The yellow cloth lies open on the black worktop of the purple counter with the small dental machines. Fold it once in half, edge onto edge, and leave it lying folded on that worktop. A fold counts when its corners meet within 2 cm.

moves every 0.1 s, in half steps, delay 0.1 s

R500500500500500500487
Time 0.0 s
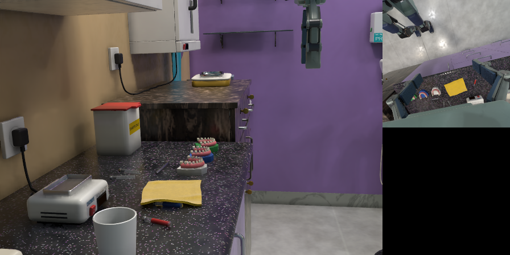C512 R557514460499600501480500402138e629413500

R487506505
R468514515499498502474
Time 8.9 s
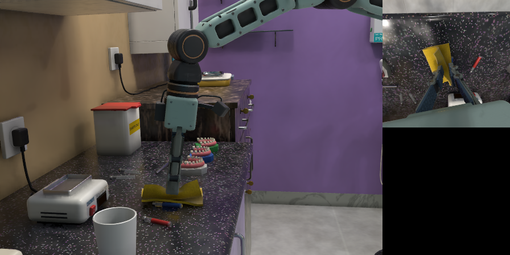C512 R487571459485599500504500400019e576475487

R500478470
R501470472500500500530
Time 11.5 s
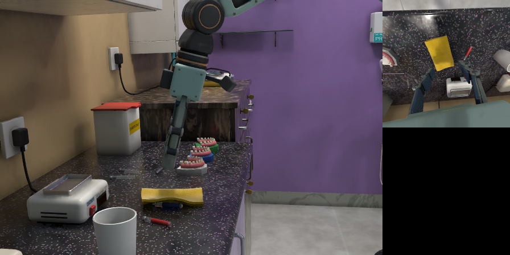C512 R483557459471596500502500400071e582460487

R457546493498500510500
R474536496499500508500
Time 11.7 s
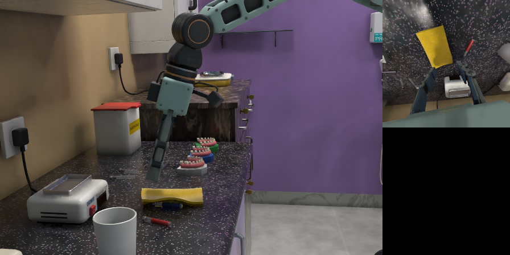C512 R477563458468595500502501400062e578469486

R486520498
hold
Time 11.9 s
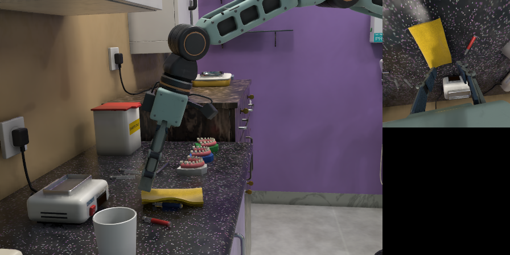C512 R474567457466594500502500400062e577474486

hold
hold
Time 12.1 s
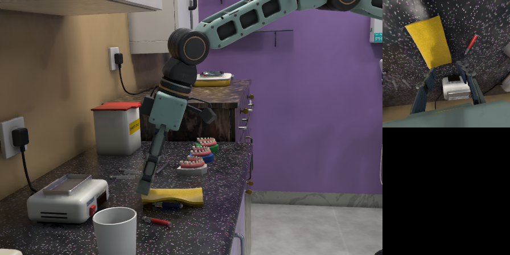C512 R473568457465594500502500400062e577475486

R503506503
R504514506499502502500
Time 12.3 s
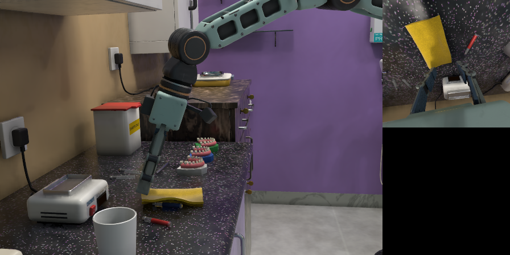C512 R473568457465594499502500400062e577475486

R501518507
R501518503
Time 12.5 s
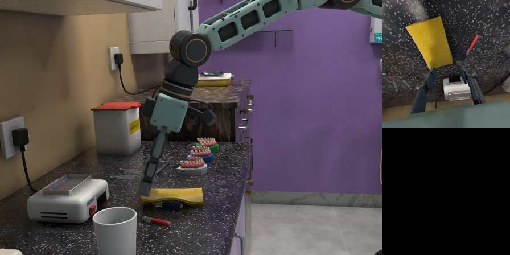C512 R474570458464593499501500400062e577474486

R501520503
R500516500
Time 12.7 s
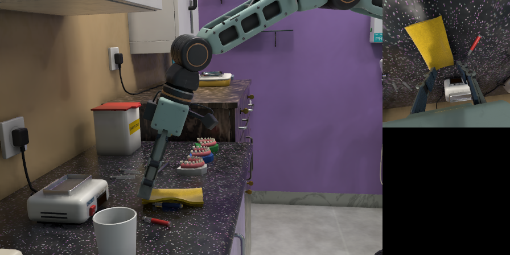C512 R474572458464593499501500400062e577475486

R500512500
R499508502
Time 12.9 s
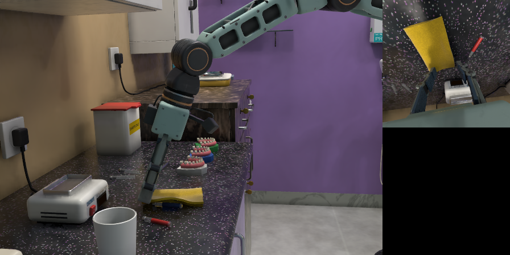C512 R474574459464593499501500400062e576476486

R500504506
R499502508
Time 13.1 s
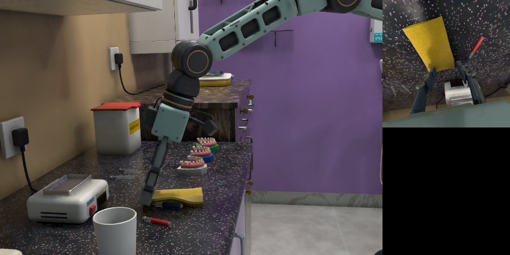C512 R474575459464593499501500400062e576476486

R499500508
R499500508
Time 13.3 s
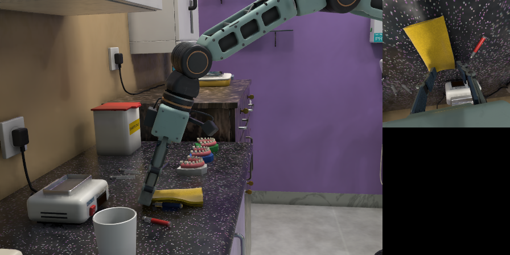C512 R474575460464593499501500400062e576476486

R500500506
hold
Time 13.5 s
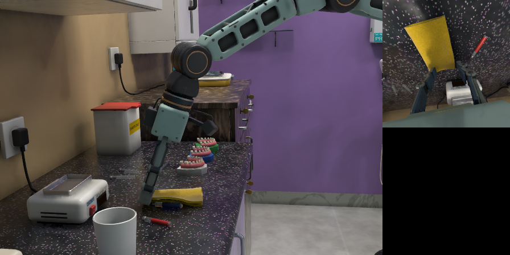C512 R473575460464593499501500400062e576476487

hold
R499494502
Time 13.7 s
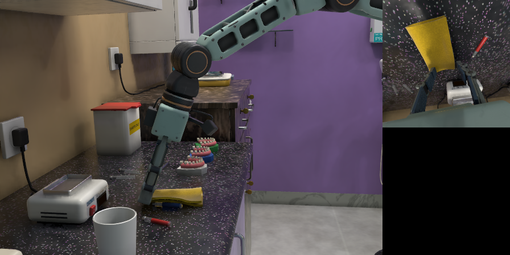C512 R473575461464593499501500400062e576476487

R498486504500498500500
R499474502
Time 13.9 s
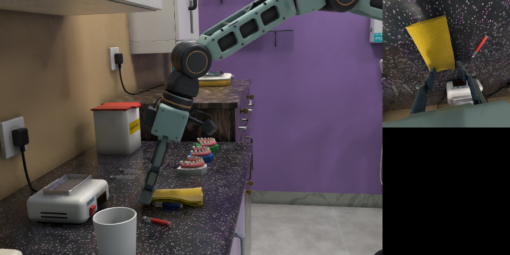C512 R473574461464593499501500400062e576475487

R502462501500500500515
R510448502
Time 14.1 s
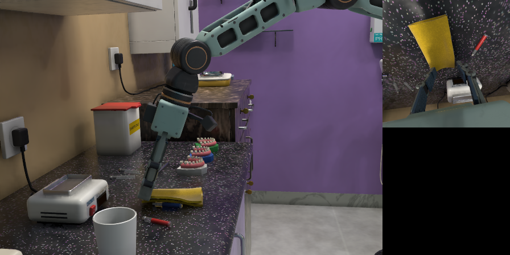C512 R473572461464593499502500400062e576474488

R521440506500500500530
R540436512
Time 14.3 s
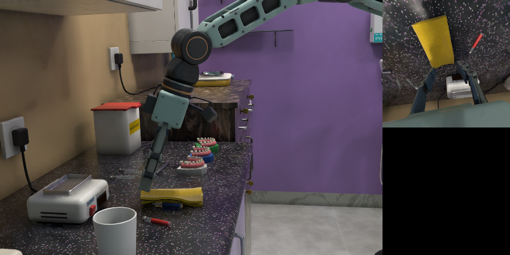C512 R474566461464593499502500400070e578469488

R561438521501500498526
R576448525
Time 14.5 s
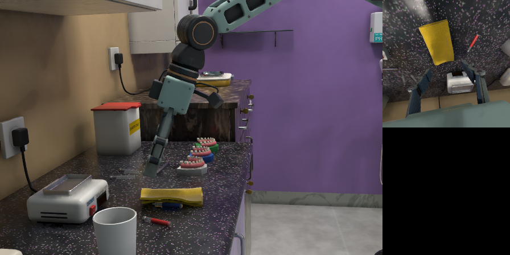C512 R478559463464593499502500400092e581460488

R584458528501500498525
R588466527
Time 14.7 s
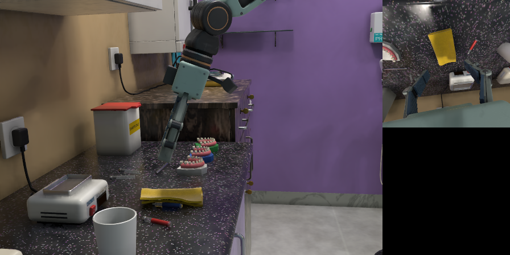C512 R486553465464593499502500400108e587449490

R588472527501500498524
R582480527
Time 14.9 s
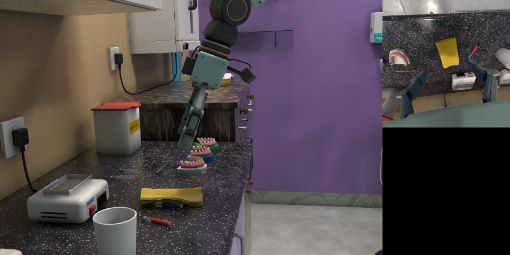C512 R496549468463593499502499400123e594439491

R569486522
R553490518
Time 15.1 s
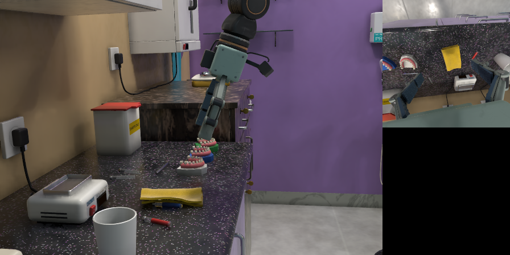C512 R505547471463593498502499400138e601432493

R539492511
R521496506
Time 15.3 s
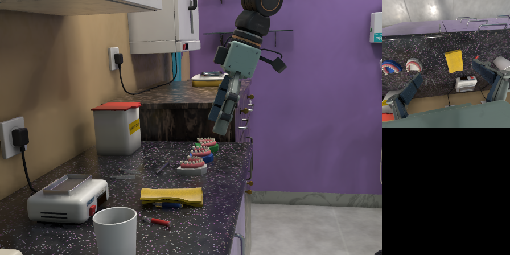C512 R511545473463593499502499400138e605428494

hold
hold
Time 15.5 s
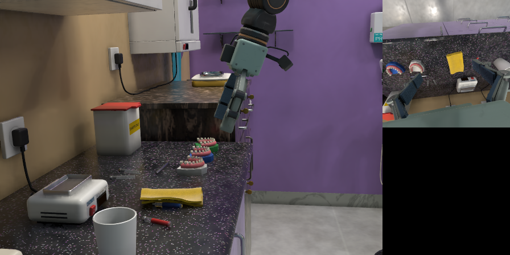C512 R514545474464593499502499400138e607426495

hold
hold
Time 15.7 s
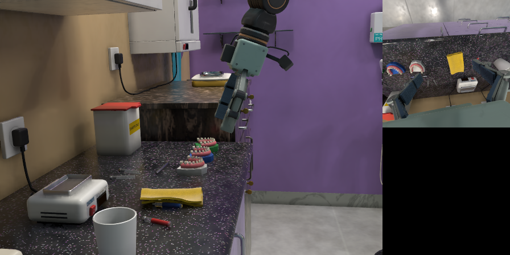C512 R514545474464593499502500400138e607426495

hold
hold
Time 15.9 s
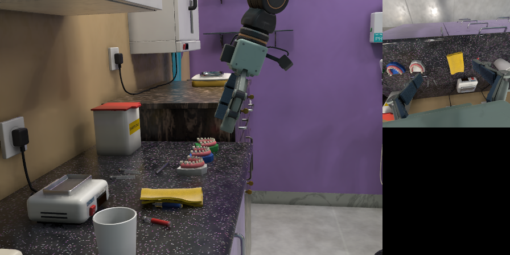C512 R514545474464593499502500400138e607427495

hold
hold
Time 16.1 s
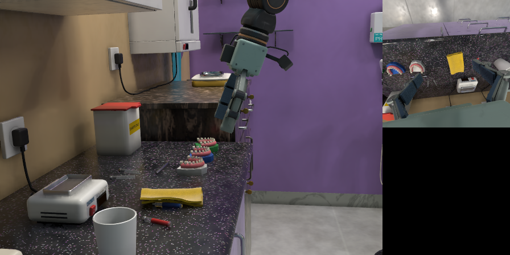C512 R514545474464593499502500400138e607427495

hold
hold
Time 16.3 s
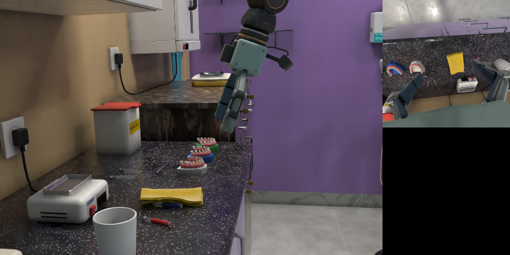C512 R514545474464593499502500400138e607427495

hold
hold
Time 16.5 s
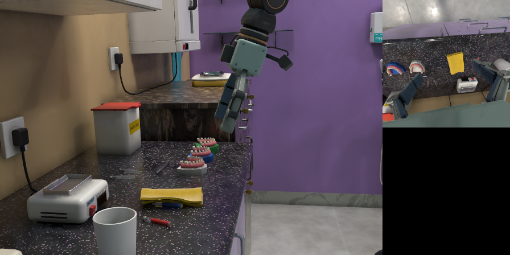C512 R514545474464593499502500400138e607427495

done
